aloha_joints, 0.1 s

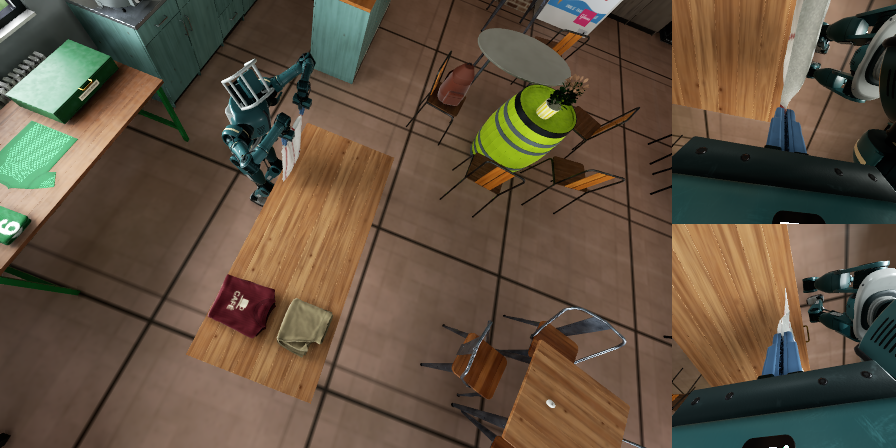R joints 126 39 -83 111 -52 106 -12, 325 -133 1265, 0 0 -100, -100 -1 0, 2. L joints 130 40 -89 111 129 -102 -14, 324 133 1264, 0 -1 -100, -100 0 0, 2. Torso joints 456. Base. Camera 781 -1085 2724, 1 37 -93, 93 34 15
[2.273, 0.696, -1.548, 1.945, 2.258, -1.787, -0.237, 0.02, 2.199, 0.687, -1.456, 1.938, -0.914, 1.842, -0.204, 0.02, 0.456, 0.000, 0.000, 0.000]

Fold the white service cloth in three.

[2.273, 0.698, -1.548, 1.946, 2.259, -1.787, -0.236, 0.01, 2.199, 0.685, -1.456, 1.938, -0.913, 1.842, -0.204, 0.01, 0.456, 0.004, -0.020, 0.000]
